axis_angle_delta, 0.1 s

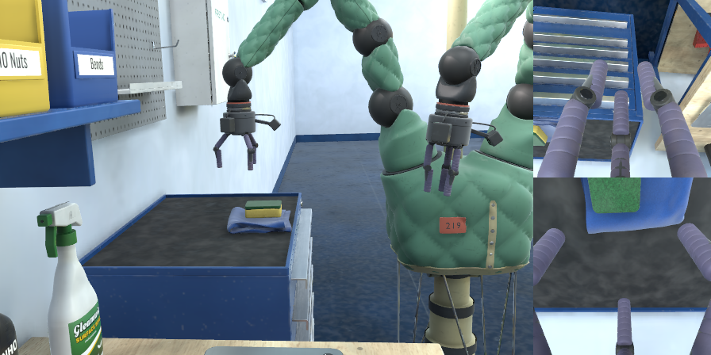R 135 -580 154, 0 0 -100, 84 54 0, 101. L 399 -131 151, 0 -13 -99, 85 53 -7, 32. Camera 1480 -367 388, -98 -11 -19, -10 99 -4

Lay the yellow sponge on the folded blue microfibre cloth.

done
